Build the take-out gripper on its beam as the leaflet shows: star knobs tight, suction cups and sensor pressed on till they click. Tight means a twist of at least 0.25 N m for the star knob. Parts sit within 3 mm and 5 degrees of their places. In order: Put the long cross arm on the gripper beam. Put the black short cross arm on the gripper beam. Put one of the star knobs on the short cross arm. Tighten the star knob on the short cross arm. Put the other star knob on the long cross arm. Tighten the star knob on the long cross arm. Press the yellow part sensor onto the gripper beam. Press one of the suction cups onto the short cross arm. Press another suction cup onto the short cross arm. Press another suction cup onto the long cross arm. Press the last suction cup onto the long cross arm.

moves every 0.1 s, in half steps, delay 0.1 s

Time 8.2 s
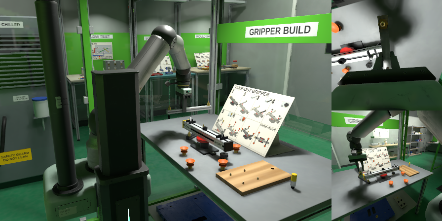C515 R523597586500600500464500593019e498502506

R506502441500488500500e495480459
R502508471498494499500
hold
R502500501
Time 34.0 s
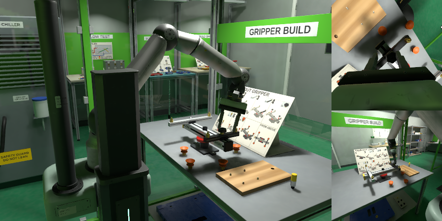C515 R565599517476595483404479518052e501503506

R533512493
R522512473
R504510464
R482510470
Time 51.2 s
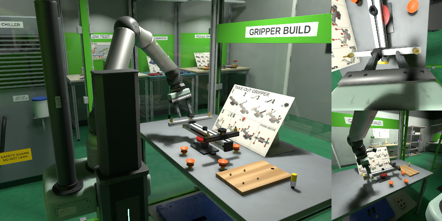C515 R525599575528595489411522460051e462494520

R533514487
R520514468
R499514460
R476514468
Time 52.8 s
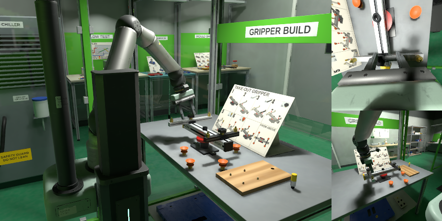C515 R528600570529595490411522460053e464493518

R475514528
R495514538
R515514534
R531514515
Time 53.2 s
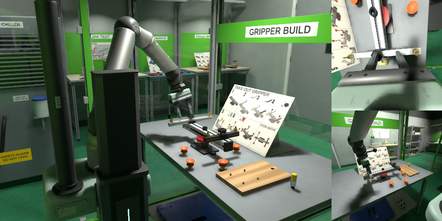C515 R525600574528595489411522461051e462495520

R534514489
R521514469
R506512458
R491498466
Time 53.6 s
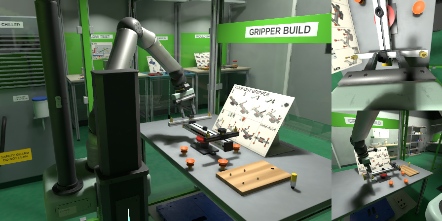C515 R529600573528596490411522459052e464495520

R488486484
R511482520
R535490537e527520522
R530500527
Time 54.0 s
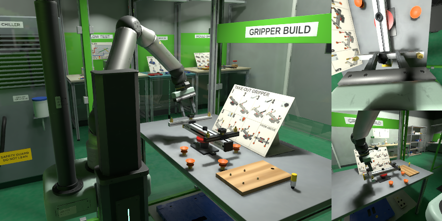C515 R530597573527596489411520460052e464494519

R510500509
hold
hold
R501504502503482505500
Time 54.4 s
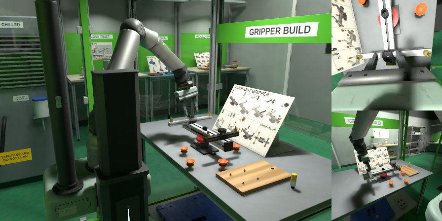C515 R533597575527596489411520460052e467496521

R499510504505462512500
R498514506503444520500
R497516510502432523500
R498518508499428525500
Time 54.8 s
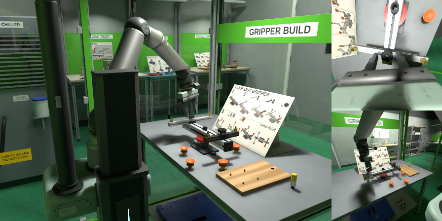C515 R533600577516599499432510427052e475495516

R496516505497428524500
R497514503496440520500
R498510501496458513500
R498506499498478508500
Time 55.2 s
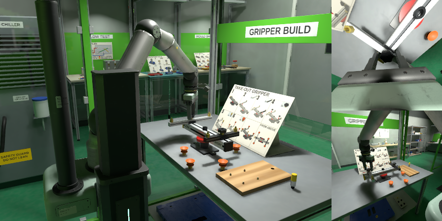C515 R532603577502600501467501406052e483498515

R500502500499494502460
R500500500500500500460
R500500500500500500460
hold
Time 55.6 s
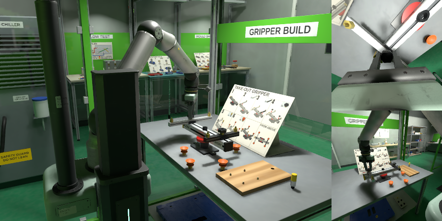C515 R532603577500600500473500404033e485499515

R500500500500506500500
R500500500500538500500e497500503
R500500500500568500500
R500500500500550500500
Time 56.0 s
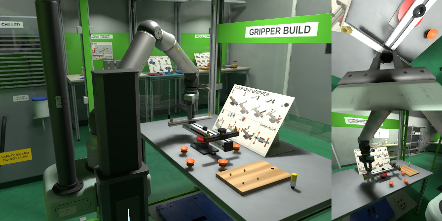C515 R532603577500600500455500411033e484499515

R500500500500520500500
hold
hold
R500500500500504500519
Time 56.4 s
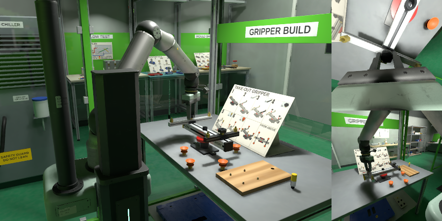C515 R532603577500600500443500418033e483499516

hold
hold
hold
hold
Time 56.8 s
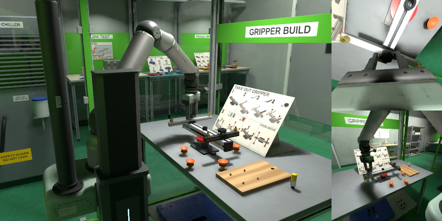C515 R532603577500600500442500418052e483499516

hold
R500474500
R504450495
R524450465
R548464433
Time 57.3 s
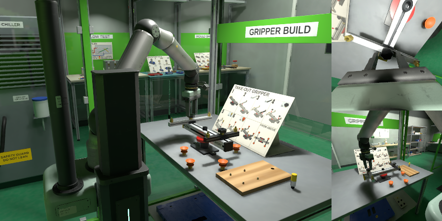C515 R532598577500600500442500419052e482497515

R560478413
R562488407
R567496405500498500500e525492457
R567498403e529494458
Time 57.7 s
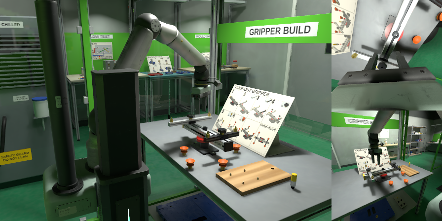C515 R544592559500600500442500419052e484493505

R567500405
R566502407498500499488
R567506405
R567506405500498500500
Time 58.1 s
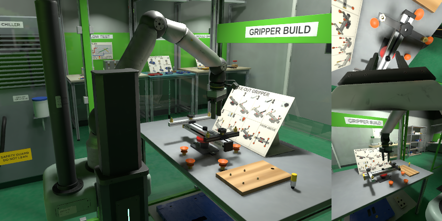C515 R560592538500600500443500418039e490492497

R565508404
R565512404
R566514407e545520467
R566518407500498500500
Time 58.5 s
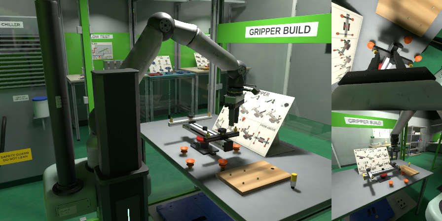C515 R574594516500600500443500418040e497494491

R564522406
R564526408
R565530410
R564534408
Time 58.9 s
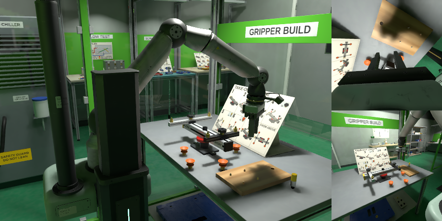C515 R589599495500600500444500417040e508501484

R561538409
R561540411500498500500e554552457
R560542413e552556455
R557544418e548560457
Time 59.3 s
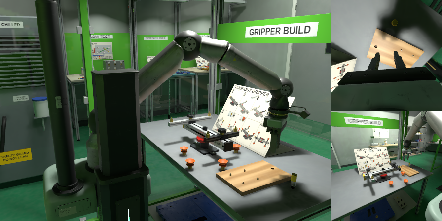C515 R603607475499600500445500417040e521511476

R545538436
R534530454
R517516476
R506504493
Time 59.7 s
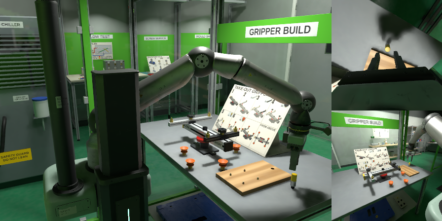C515 R613615460499600500445500417040e530524468

hold
R500500500
R500504500
R498520499
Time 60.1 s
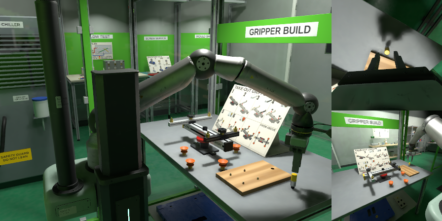C515 R614616459500600500445500417040e530525467

R496538501
R496544501
R498540501499498498500
R500534500
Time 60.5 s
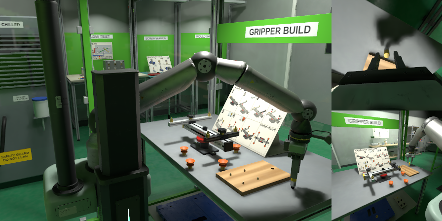C515 R614623459500600500445500417040e532527468

R500526500500500500500
R500514500
hold
hold
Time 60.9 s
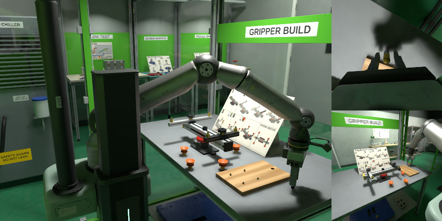C515 R614628459500600500445500416040e533529468

R500500500500500500460
hold
hold
hold
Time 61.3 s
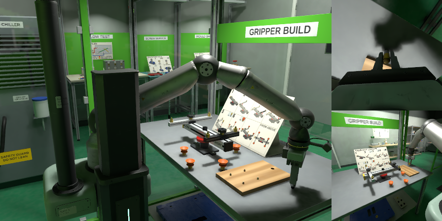C515 R613628459500600500445500416017e533529468

hold
hold
R496478507
R486456521
R467446543
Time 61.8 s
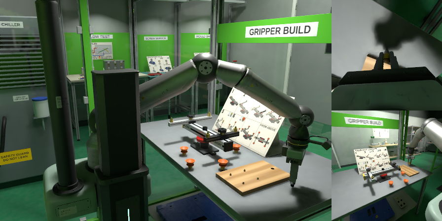C515 R613625460501600500445500416017e532528468

R453444563
R444440573
R443438575
R443440577e444440528
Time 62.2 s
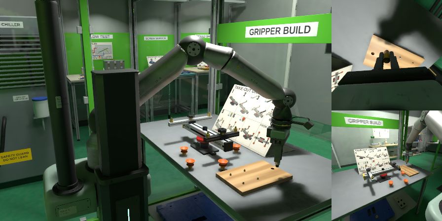C515 R602612474501600500445500416017e523514475

R440440579
R441440577
R442440579
R442442579
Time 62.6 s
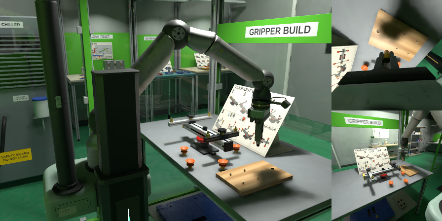C515 R589599492501600500445500416017e509501482

R440446579
R439454582
R436466586
R433484587
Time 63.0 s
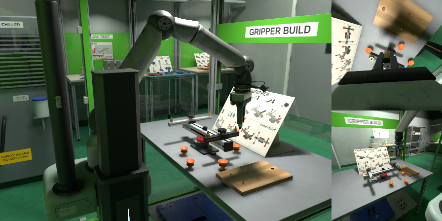C515 R575588510501600500445500416017e497493487

R433500589e468488518
R433516589
R433526587
R435532588
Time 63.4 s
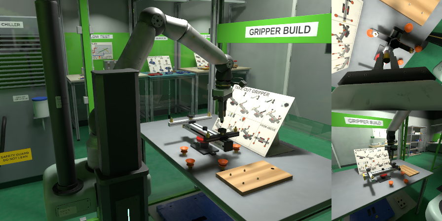C515 R558590533500600500445500416017e487490494

R440536580
R451534563
R466526546
R483514524
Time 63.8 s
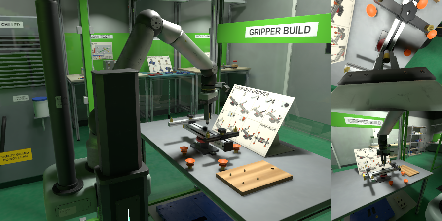C515 R548596546500600500445500416017e485491500

hold
hold
hold
hold
R500506500
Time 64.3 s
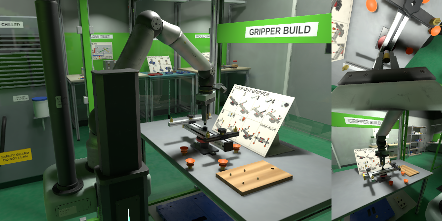C515 R546597548500600500445500416017e485491501

R499516502
R499522502
R500522500
R500520500
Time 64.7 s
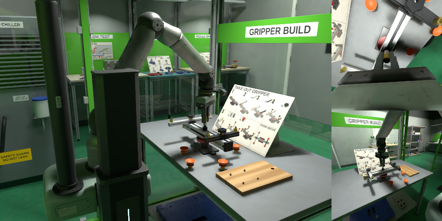C515 R546601548500600500445500416017e486492502

R500518500
R500518500
R500524500
R500524500
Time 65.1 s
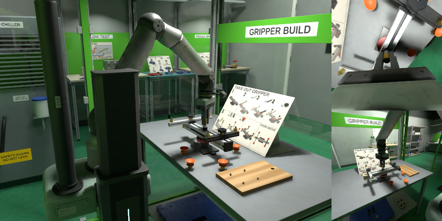C515 R546603548500600500445500416017e487493503

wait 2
R500516500
R500508500e505502497
R500500500e502498494
R500494500e499496496
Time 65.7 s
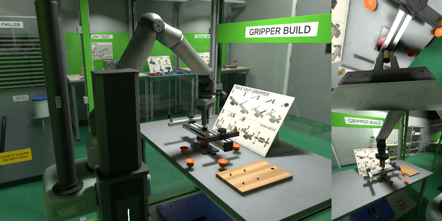C515 R546603548500600500445500416017e487493503

R500492500e499496498
Re498498499
hold
hold
R500496500500500500523
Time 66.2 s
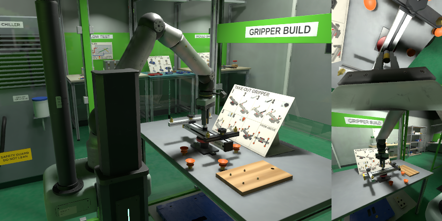C515 R546603548500600500445500416017e487493503

R500498500
R498502499
hold
hold
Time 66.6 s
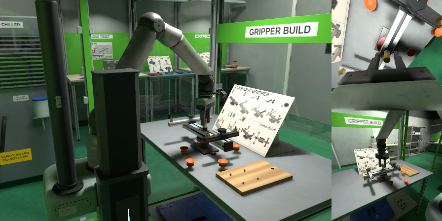C515 R546603548500600500445500416040e487493503

R500502500
hold
hold
R502474499500498500500
R509444498500492500500
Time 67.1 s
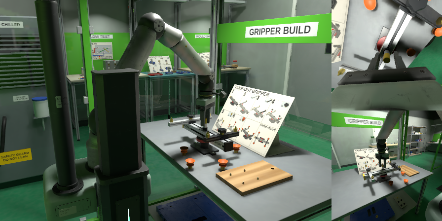C515 R546603548500600500445500416040e487493503

R523418494501478502500
R540410491503460505500
R566444481502432509500
R590488476501408513516e583544493
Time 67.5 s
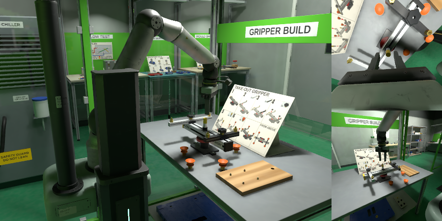C515 R552586547499600501461500408040e486490498

R604520471499398516500e607566497
R602536469498398516500
R591560472497408512500
R575582478495424509500
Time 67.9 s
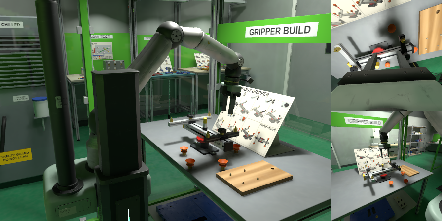C515 R573588541488599495534500406056e506504497

R544602485496454505500
R514614496
R500598500501496498500
R500570500
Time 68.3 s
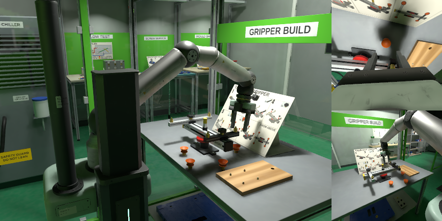C515 R583610538486598488566500425056e519519501

R500536500
R500510500
hold
hold
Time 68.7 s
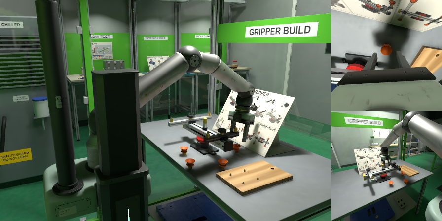C515 R583619538487599489567500426056e521523502

R496520499
R494538498
R494540498
R497534497500502500500e509514498
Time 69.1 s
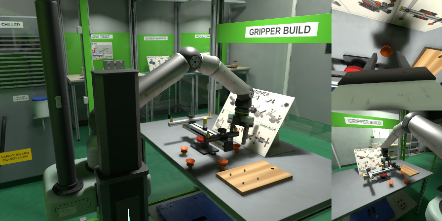C515 R583623537487598489567500426056e522524502

R497530497e509512496
R497524497
R496512499
hold
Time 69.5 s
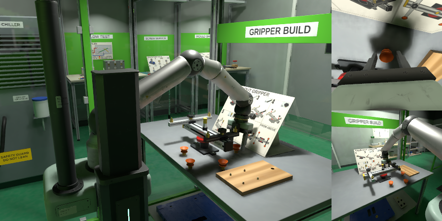C515 R582630537487598489566500425056e524526502

hold
R500500500500500500460
R500500500500500500460
R500500500500500500460
